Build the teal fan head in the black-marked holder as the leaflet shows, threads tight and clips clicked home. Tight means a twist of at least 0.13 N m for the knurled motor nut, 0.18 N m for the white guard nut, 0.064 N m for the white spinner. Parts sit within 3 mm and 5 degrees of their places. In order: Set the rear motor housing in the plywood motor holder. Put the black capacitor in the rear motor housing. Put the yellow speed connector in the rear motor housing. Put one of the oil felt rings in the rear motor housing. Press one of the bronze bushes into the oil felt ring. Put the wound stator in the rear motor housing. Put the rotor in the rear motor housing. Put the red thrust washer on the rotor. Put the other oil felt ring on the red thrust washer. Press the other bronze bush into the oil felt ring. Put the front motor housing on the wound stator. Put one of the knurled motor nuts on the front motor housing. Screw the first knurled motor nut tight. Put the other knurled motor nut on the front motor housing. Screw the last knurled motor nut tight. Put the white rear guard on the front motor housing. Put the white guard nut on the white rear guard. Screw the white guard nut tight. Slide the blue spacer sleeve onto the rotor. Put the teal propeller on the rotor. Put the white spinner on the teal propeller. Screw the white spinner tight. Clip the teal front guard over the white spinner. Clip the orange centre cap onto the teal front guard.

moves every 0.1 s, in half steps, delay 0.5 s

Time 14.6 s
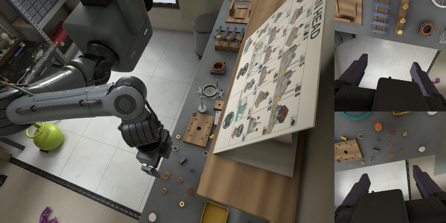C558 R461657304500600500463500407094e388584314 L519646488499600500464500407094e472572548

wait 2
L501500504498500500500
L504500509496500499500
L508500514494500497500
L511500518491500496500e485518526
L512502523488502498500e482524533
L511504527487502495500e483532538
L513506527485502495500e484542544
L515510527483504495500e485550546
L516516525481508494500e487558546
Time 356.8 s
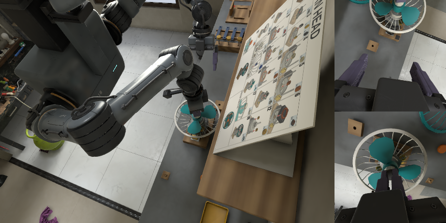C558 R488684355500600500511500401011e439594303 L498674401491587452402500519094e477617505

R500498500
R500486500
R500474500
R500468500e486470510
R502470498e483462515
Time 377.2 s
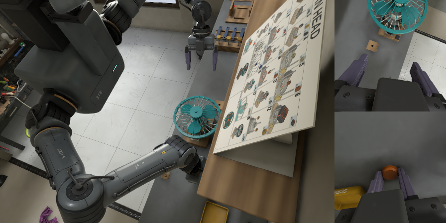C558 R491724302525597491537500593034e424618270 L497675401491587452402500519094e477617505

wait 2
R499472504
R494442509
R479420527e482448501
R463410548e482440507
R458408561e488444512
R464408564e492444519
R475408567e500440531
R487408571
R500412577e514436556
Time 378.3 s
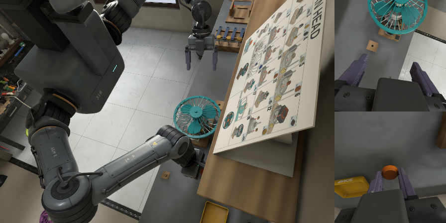C558 R486707308525596491537499593034e420608270 L497675401491587452402500519094e477617505

R513418584e517428572
R524432592e527440582
R531450597e538462582
R531476595
R527502582
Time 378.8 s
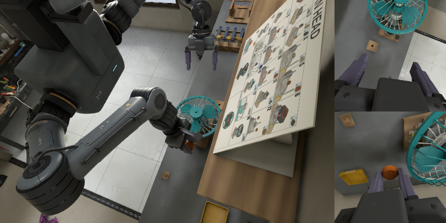C558 R481682327525596491537500593034e420592279 L497675401491587452402500519094e477617505

R517526550
R509538518
R504528503
hold
hold
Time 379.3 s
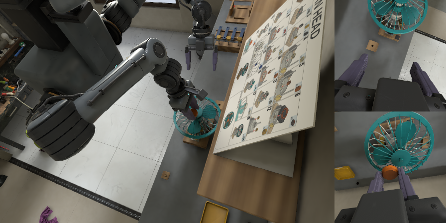C558 R488671352524597490537500593034e431583301 L498675401491587452402500519094e477617505

hold
R500504498
R500508500
R500512500
R500516500
R500516500
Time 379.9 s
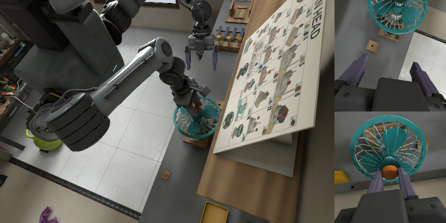C558 R489677355525597491537499593034e434586303 L497675401491587452402500519094e477617505

R502514500
R502514500
hold
R500508500
R500502498
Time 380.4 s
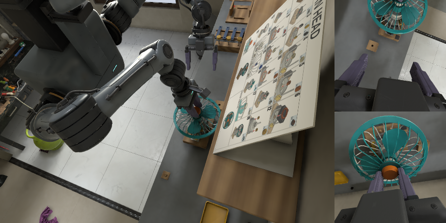C558 R489680355525597491536499593034e435587303 L497675401491587452402500519094e477617505

R500500498
hold
hold
R502500498500500500514
R502500498500500500509
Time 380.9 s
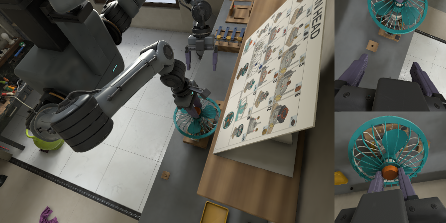C558 R489680355525596491536499593034e435588303 L498675401491587452402500519094e477617505

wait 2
R500500500
hold
R500488502
R500468500
R496454489504512499500e474476487
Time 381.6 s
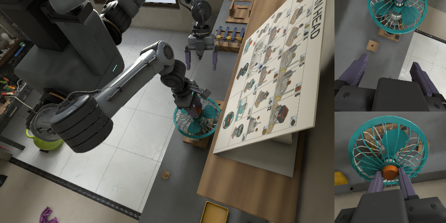C558 R489680355524597491536499593048e435588303 L498675401491587452402500519094e477617505

R486448475515530497500e461480458
R475446461529550497500e449496423
R465448447541568499500e433512398
R458456439546580503540
R456468439548582507540
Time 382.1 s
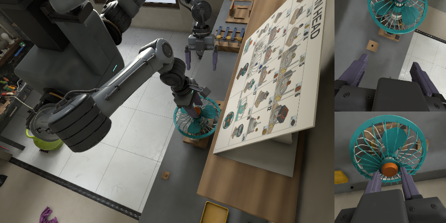C558 R489675355525597491538499593043e432585302 L498675401491587452402500519094e477617505

R457488437549580511540
R460512432552580516540
R456534429551578520537e400582414
R454554428551576524500e393586429
R455556435544568524500
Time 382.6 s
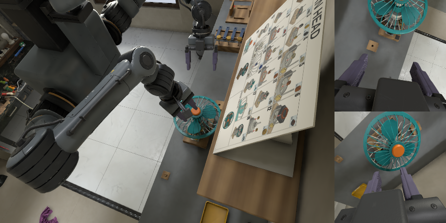C558 R480661341526596510582473550043e413589275 L497675401491587452402500519094e477617505

R461544448534552523500
R475524469521532516500
R490510488509514508500
hold
hold
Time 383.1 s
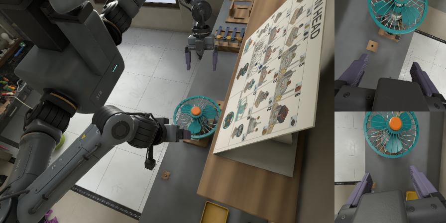C558 R468669322526590536593486467083e386612254 L497675401491587452402500519094e477617505

hold
R500500498
hold
R500500500
hold
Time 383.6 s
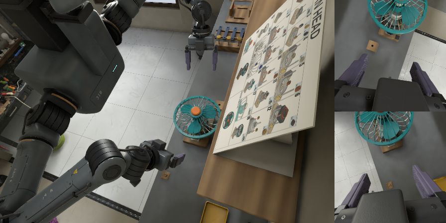C558 R463674316526587543585500447094e379617252 L498675401491587452402500519094e477617505

hold
hold
hold
hold
hold
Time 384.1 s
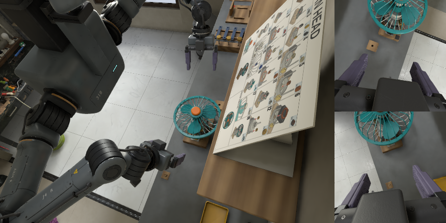C558 R463674316526587542585500448094e379617252 L497675401491587452402500519094e477617505

hold
hold
hold
hold
hold
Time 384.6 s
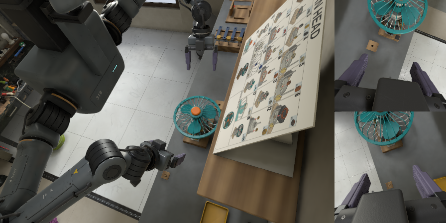C558 R463674316526587542585500448094e379617252 L497675401491587452402500519094e477617505

done
